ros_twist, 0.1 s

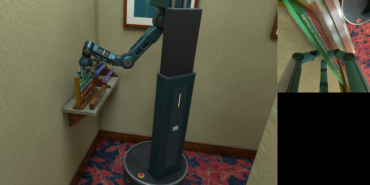R 314 453 946, 4 10 -99, -98 17 -2, 25, tips 0 -21 152, 19 11 152, -17 10 152. Base. Camera -1116 934 1529, 76 -50 -42, -53 -85 5

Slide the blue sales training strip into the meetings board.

twist: {linear: {x: 0.000, y: 0.000, z: 0.025}, angular: {x: 0.00, y: 0.00, z: 0.00}}
gripper: {position: 0.024}
thumb: {thumb_x: 0.000, thumb_y: 0.000, thumb_z: 0.000}
index: {index_x: 0.000, index_y: 0.000, index_z: 0.000}
middle: {middle_x: 0.000, middle_y: 0.000, middle_z: 0.000}
cmd_vel: {linear: {x: 0.000, y: 0.000}, angular: {z: 0.00}}
